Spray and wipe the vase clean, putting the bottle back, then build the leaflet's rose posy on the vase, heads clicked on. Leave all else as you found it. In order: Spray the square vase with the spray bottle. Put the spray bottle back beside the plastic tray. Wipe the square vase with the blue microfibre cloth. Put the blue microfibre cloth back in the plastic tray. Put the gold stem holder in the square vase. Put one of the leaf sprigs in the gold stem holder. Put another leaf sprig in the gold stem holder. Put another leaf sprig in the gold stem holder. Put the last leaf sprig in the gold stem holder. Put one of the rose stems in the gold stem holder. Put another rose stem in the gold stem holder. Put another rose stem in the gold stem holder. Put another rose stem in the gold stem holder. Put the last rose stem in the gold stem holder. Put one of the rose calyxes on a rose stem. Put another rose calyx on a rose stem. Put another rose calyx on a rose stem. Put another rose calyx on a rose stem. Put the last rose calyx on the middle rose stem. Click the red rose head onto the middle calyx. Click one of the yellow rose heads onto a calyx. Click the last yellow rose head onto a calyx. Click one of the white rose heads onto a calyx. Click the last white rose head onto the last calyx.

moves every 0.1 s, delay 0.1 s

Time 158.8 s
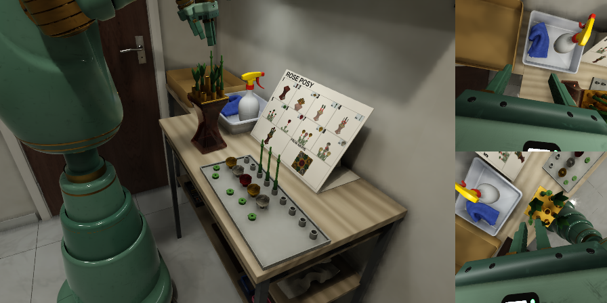C532 R488551509516599494477498403016e485490440 L470559576534593516542500409070e381518578

R528503453500495500508
R528510453500495500500
R527516454500495500500
R525524456500494500500
R523530458500494500500
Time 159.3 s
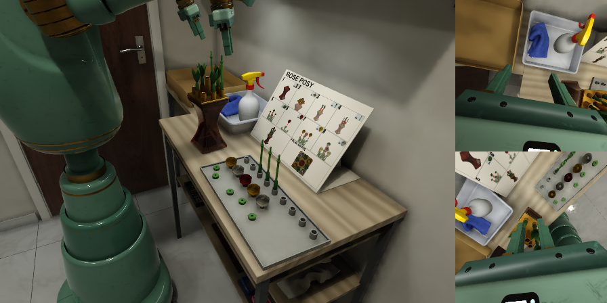C532 R503555486516599497485499401024e496493416 L470559576534593516542500409070e381518578

R520534462500494500500
R519537463500495500500
R518538464500495499500
R518538464500494499500
R519536462500494500500
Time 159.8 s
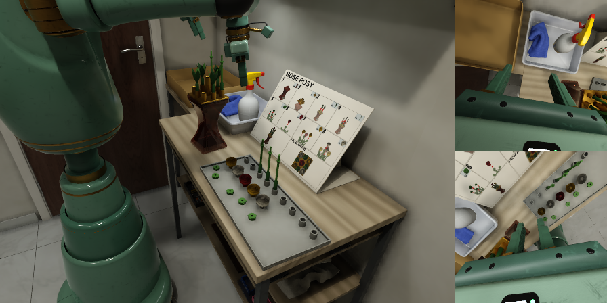C532 R515573466517599499496499400024e500506395 L470559576534593516542500409070e381518578

R519534461500495500500
R520536464500496500500
R518538471500496500500
R514538482500497499500
R509534493501498499500
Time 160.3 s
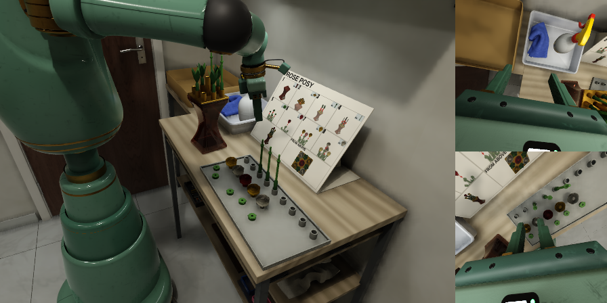C532 R525593447517599500505499400024e498518380 L470559576534593516542500409070e381518578

R504520498
R501506500
hold
hold
hold
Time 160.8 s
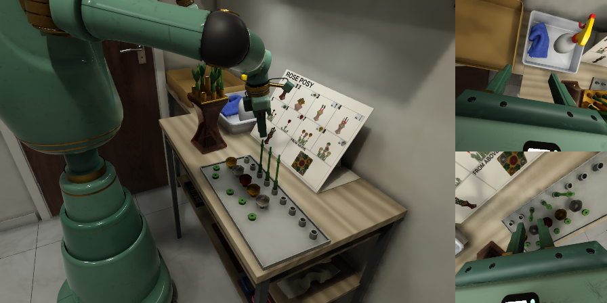C532 R528602445518598501507500400024e497523380 L470559576534593516542500409070e381518578

hold
R499499501
hold
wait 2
R501510499
R502520499
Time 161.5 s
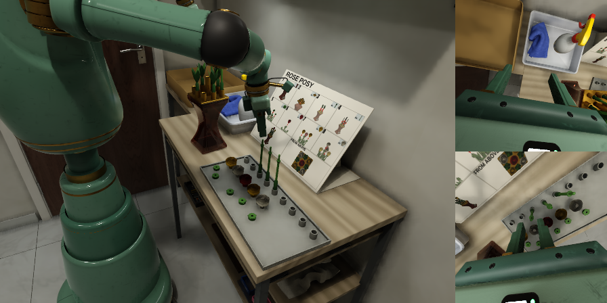C532 R528602445518598501507500400024e497524380 L470559576534593516542500409070e381518578

R503522499
R503517500
R501510500
hold
hold
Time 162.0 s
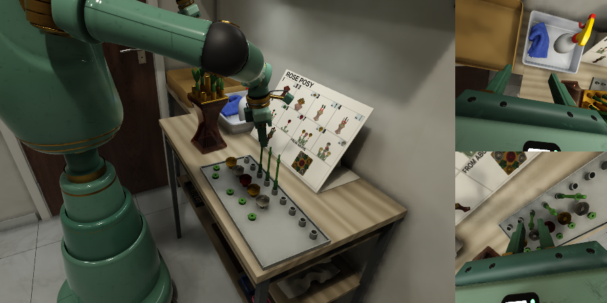C532 R529611445518598501507500400024e497527382 L470559576534593516542500409070e381518578

R499500500500500500476
hold
hold
R500499499
R500497499
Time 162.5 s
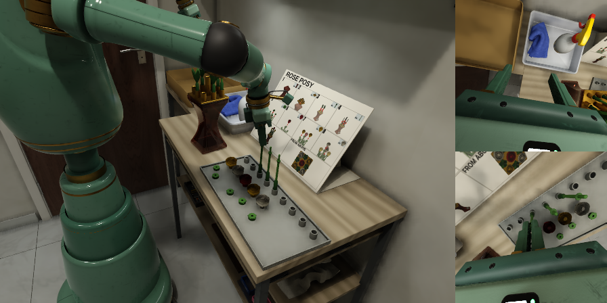C532 R529611445518598501507500400004e497528382 L470559576534593516542500409070e381518578

R500487500
R499476500
R496473502
R492476506
R486471513
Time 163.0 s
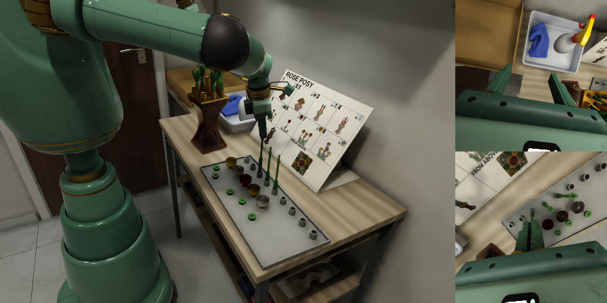C532 R528604445518598501507500400004e497524380 L470559576534593516542500409070e381518578

R479464519
R474460523499498500500
R472458525499497501500
R471460526499496501500
R470461527500496501500
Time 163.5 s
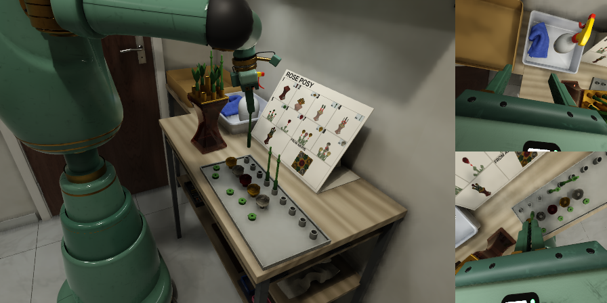C532 R517585455518598501509500400004e499515384 L470559576534593516542500409070e381518578

R469463528500495501500
R468464529500495501500
R467467529499494501500
R466467530499494500500
R465469531500495500500
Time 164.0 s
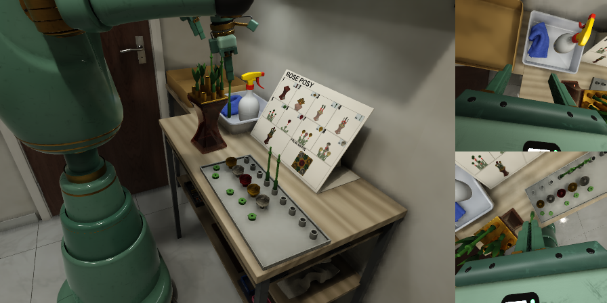C532 R501566470517599502518499402004e500503397 L470559576534593516542500409070e381518578

R465470531500495501500
R467473529500496501500
R472478526500497501500
R481489518500498500500
R490498509500498500500
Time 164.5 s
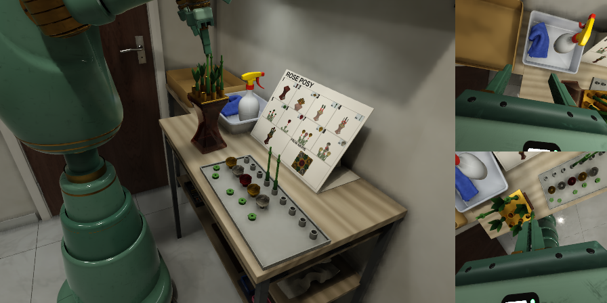C532 R484551485516599503526498403004e496491415 L470559576534593516542500409070e381518578

R496502502
hold
hold
hold
R500504501
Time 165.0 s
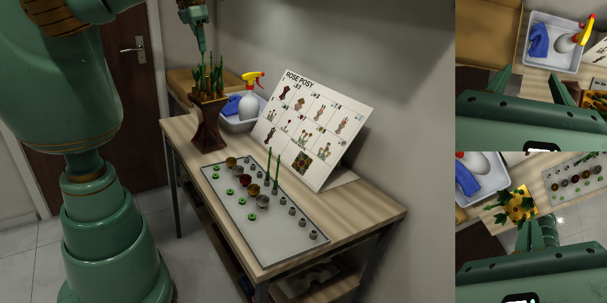C532 R481551488516599503528498404004e495490418 L470559576534593516542500409070e381518578

R500508501
R500510501
R499509500
hold
hold
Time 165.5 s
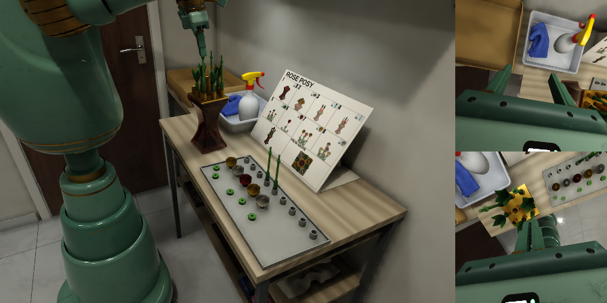C532 R481556488516599503528498404004e496493418 L470559576534593516542500409070e381518578

R500500500
hold
R500501500
R500508499
R500516499
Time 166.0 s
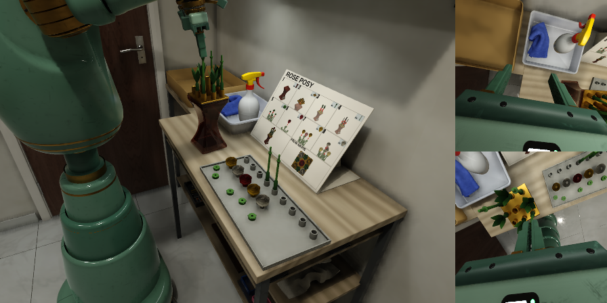C532 R481556488516599503528498404004e496493418 L470559576534593516542500409070e381518578

R499513499
R499505500500500500514
R500500500500500500512
hold
hold
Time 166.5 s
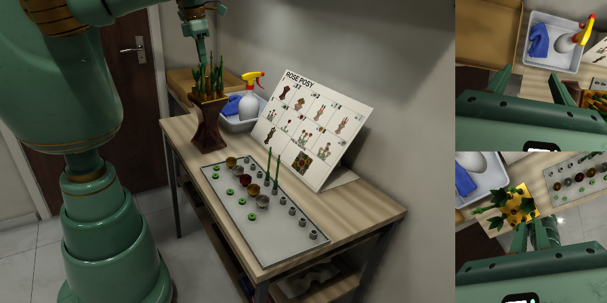C532 R481561488516599503528498404016e496496419 L470559576534593516542500409070e381518578

R499497499
R497486499
R496476499
R498479497
R503488493
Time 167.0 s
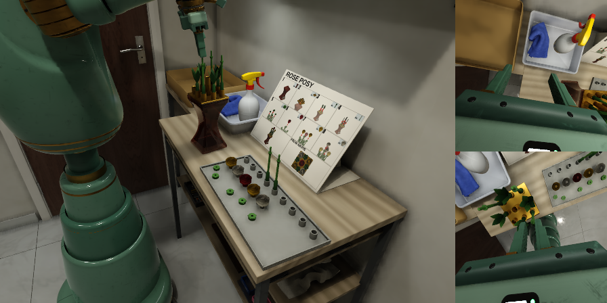C532 R480554488516599503528498404016e496492418 L470559576534593516542500409070e381518578

R514499483
R524508472500501500500
R531516466
R533520464500501500508e508523459
R533524465
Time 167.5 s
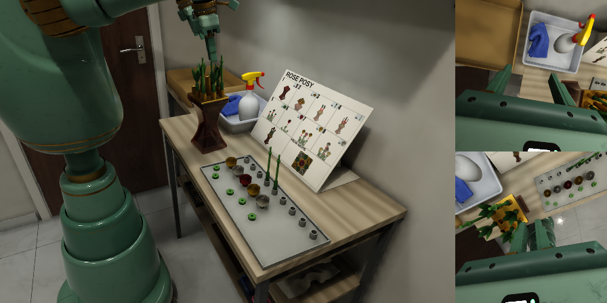C532 R491557476516599503527499404016e498494406 L470559576534593516542500409070e381518578

R533526467
R533529468500501499500
R532531469501501499500
R531532469
R530532469
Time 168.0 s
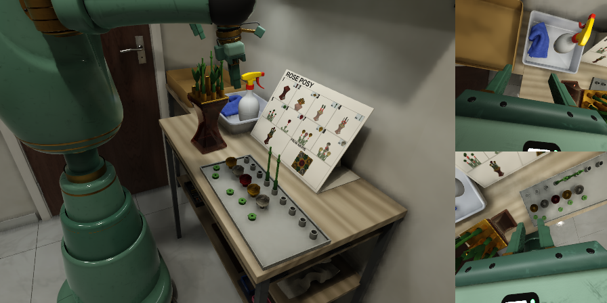C532 R509572459516599504526499403024e499507386 L470559576534593516542500409070e381518578

R529532469500501499500
R529533469
R528533469
R527533469501501500500
R524530472
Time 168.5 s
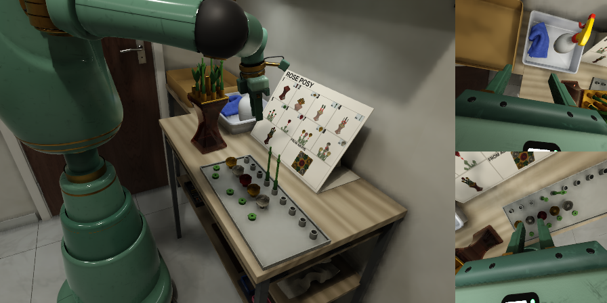C532 R525590442517599503525499403024e496517374 L470559576534593516542500409070e381518578

R520526477
R513521486500500499500
R507515494
R502508499
hold
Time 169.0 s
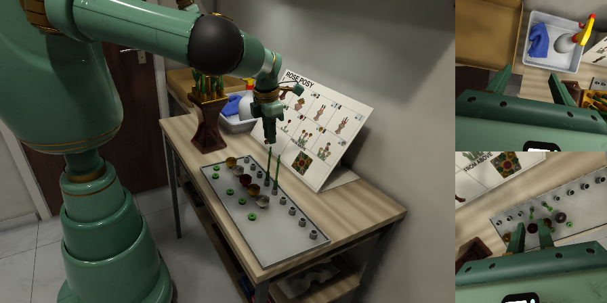C532 R533602434517598504525500403024e494523370 L470559576534593516542500409070e381518578

hold
hold
R502510501
R503520501
R503522501
R502517500
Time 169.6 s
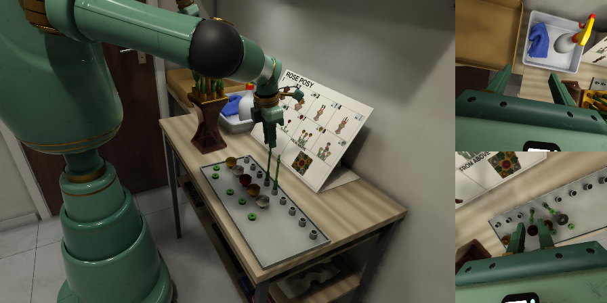C532 R533606434517598504524500403024e494525372 L470559576534593516542500409070e381518578

R501509500
hold
hold
R500499500500500500476
hold
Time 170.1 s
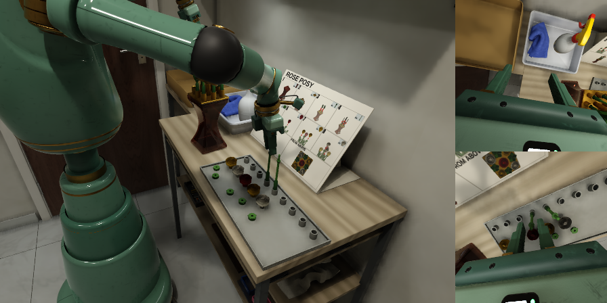C532 R534611435517598504524500403024e494528373 L470559576534593516542500409070e381518578

hold
hold
R500497500
R499485500
R499471500
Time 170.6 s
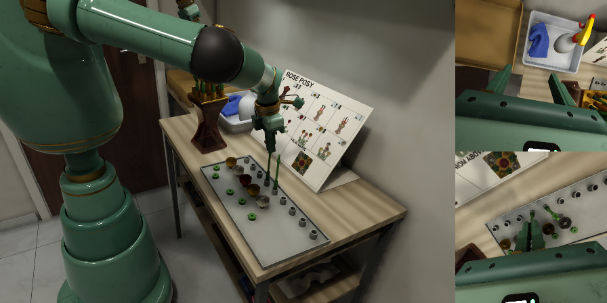C532 R534610435517598504524500403004e494528373 L470559576534593516542500409070e381518578

R498457500
R496447501
R492443501e499473490
R489444502
R485444504
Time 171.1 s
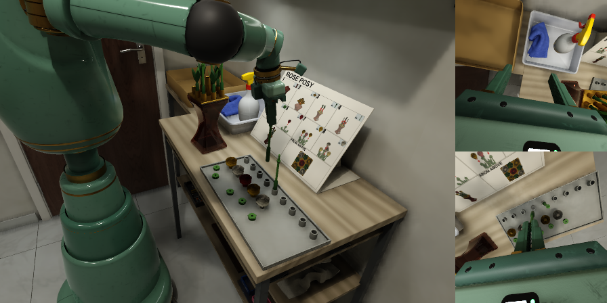C532 R532585435518598504525500403004e494518368 L470559576534593516542500409070e381518578

R482445506499499501500
R478447508
R475449510
R471450513
R468453516
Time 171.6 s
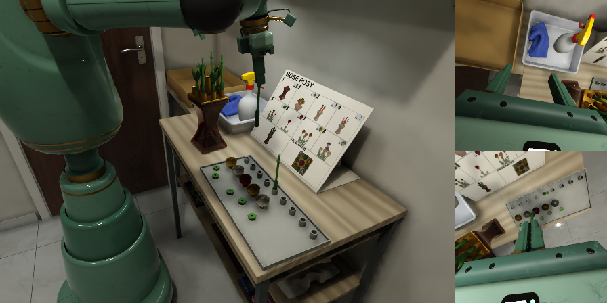C532 R521557439517598504525499403004e493506366 L470559576534593516542500409070e381518578

R467457520
R466460524
R465463529499499501500
R464467533
R465470538
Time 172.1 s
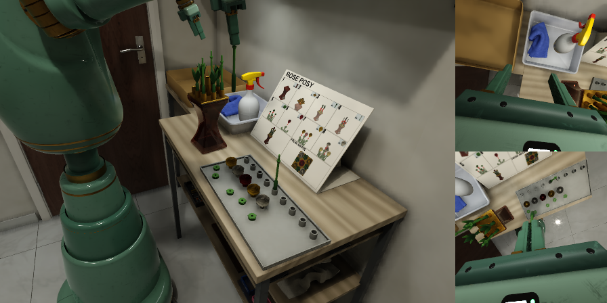C532 R503536451517599503526499403004e494491375 L470559576534593516542500409070e381518578

R466474541
R466477543
R467480545
R470483546
R471485547501499501500
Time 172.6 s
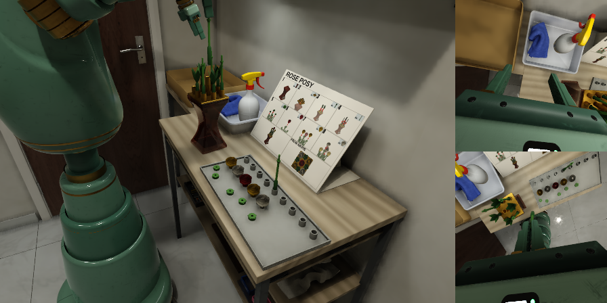C532 R485524473516599502526498403004e492475398 L470559576534593516542500409070e381518578

R472486549
R475488548e483492549
R481496542e486499543
R487507534e491506534
R493524523
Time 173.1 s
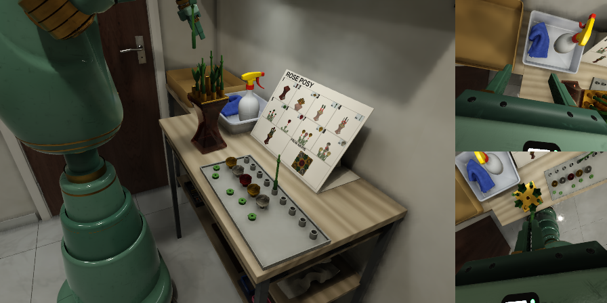C532 R473519497516599502527498404004e484469423 L470559576534593516542500409070e381518578

R496540515
R499551508500499500500
R500555504
R499552501
R499543500e510528504
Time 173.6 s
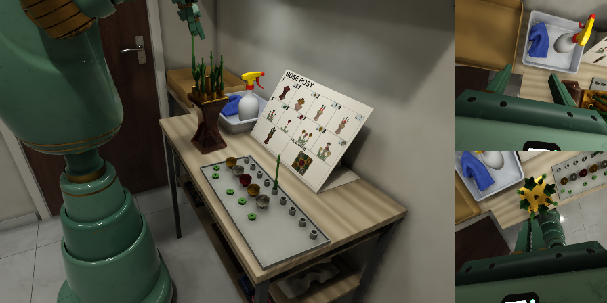C532 R472542503515599502527498404004e486480433 L470559576534593516542500409070e381518578

R500525499
hold
hold
R499499500
R499500500
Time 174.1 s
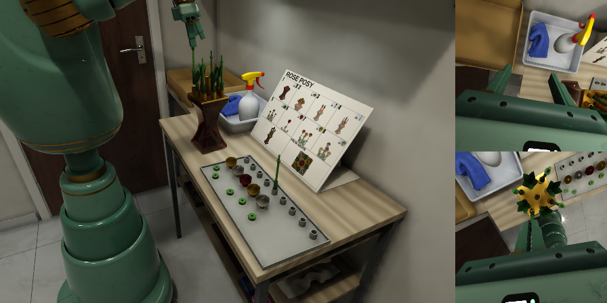C532 R472551503515599503527499404004e488488434 L470559576534593516542500409070e381518578

R500504500
R500508500
R500510500
R500509500
R500505500
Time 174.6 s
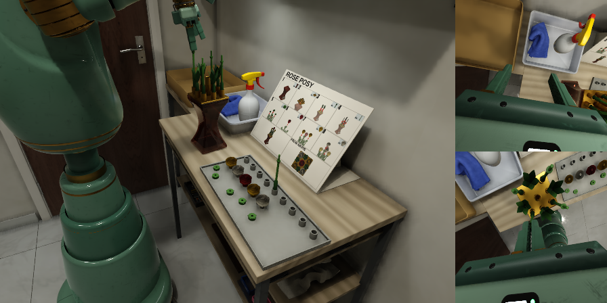C532 R472555503515599503527498404004e489490434 L470559576534593516542500409070e381518578

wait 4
R500500499
hold
hold
hold
R500509499
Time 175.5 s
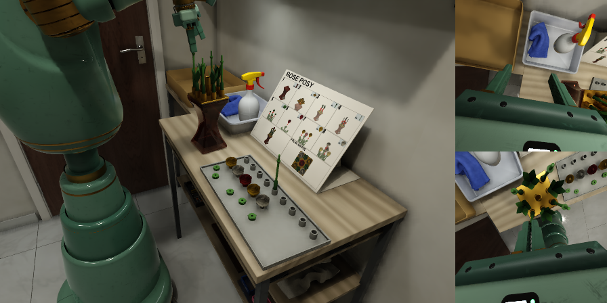C532 R472556503515599503527499404004e489491434 L470559576534593516542500409070e381518578

R499517499
R499513499
R500504499500500500514
R500500499500500500512
hold
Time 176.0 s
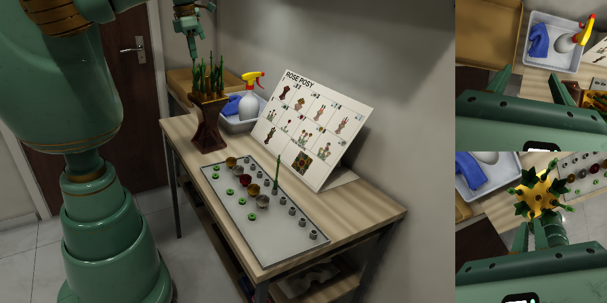C532 R472560503515599503527499404018e489493435 L470559576534593516542500409070e381518578

R499500500
R499498500
R498487499
R496476499
R498477497
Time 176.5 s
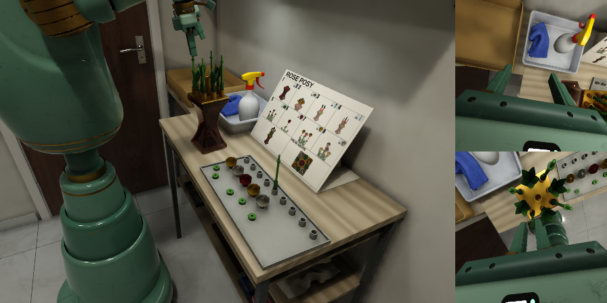C532 R471557503516599503527499404016e489492435 L470559576534593516542500409070e381518578

R502485493
R512492482
R522495470e515502466
R529499461
R532502457
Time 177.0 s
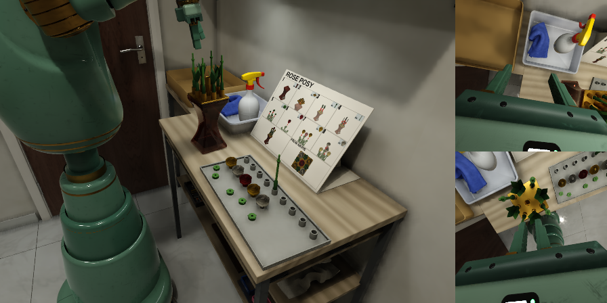C532 R477551494515599503528499404016e492488426 L470559576534593516542500409070e381518578

R533505456
R533509456499500500508
R532514458
R531517459
R530521459
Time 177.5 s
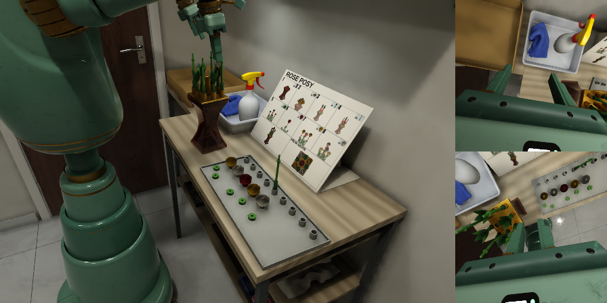C532 R495556471515599503528499404024e498493401 L470559576534593516542500409070e381518578

R530523460500501500500
R529525462
R529526463
R530526462
R529525462
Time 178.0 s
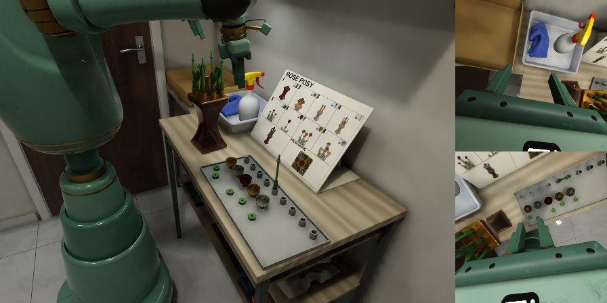C532 R511569451515599503527499404024e497504379 L470559576534593516542500409070e381518578

R530525461
R530524462
R531525463500501499500
R530528465501502499500
R527534471
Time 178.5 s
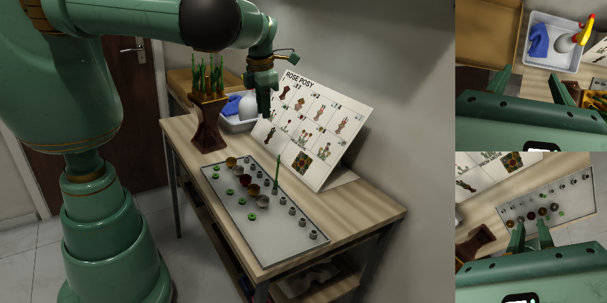C532 R528583431516599503526499404024e492512365 L470559576534593516542500409070e381518578

R523539478501501499500
R517539488
R510534496500501498500
R504520500
hold
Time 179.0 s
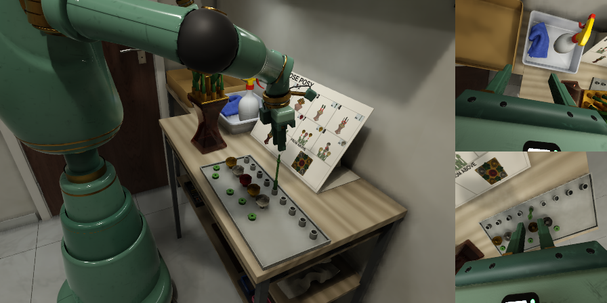C532 R537602423517599503525499403024e491520364 L470559576534593516542500409070e381518578

hold
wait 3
R500500501
hold
hold
hold
